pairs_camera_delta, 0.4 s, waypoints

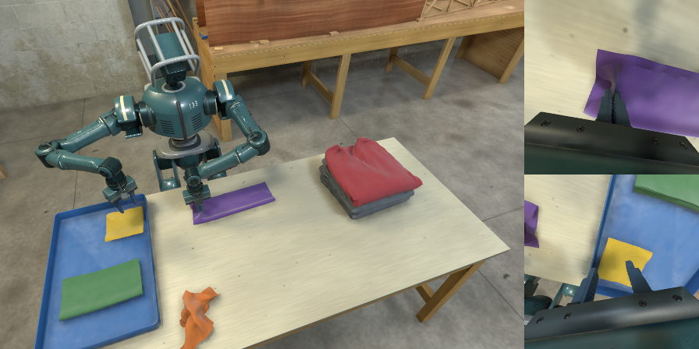R -536 125 1261, 0 71 70, -66 53 -54, 50. L -282 155 1430, 0 71 70, 93 -26 27, 4. Base. Camera 1938, 0 -71 -70

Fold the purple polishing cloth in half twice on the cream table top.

L: position x=+2 y=+0 z=+2 rotation rx=+0.0 ry=+0.1 rz=-0.1 grip=-3 | base forward=+0 left=+0 turn_left=+0.0
